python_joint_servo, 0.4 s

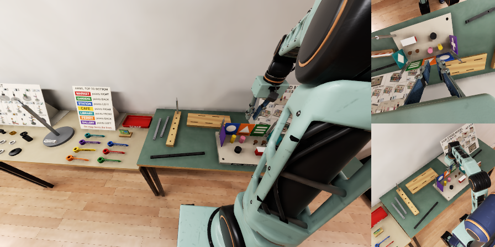R joints -11 9 -35 103 7 65 -25, 449 -144 232, 8 -1 -100, 1 100 -1, 21. Torso joints 280. Base. Camera 0 140 618, 70 4 -72, 6 -100 0
arm.servo_j([-0.200, 0.166, -0.603, 1.804, 0.125, 1.129, -0.436])
arm.gripper.move(0.021)
torso.move(0.280)
base.move(0.000, 0.000, 0.000)

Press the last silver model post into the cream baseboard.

arm.servo_j([-0.387, 0.224, -0.562, 1.729, 0.158, 1.084, -0.219])
torso.move(0.279)
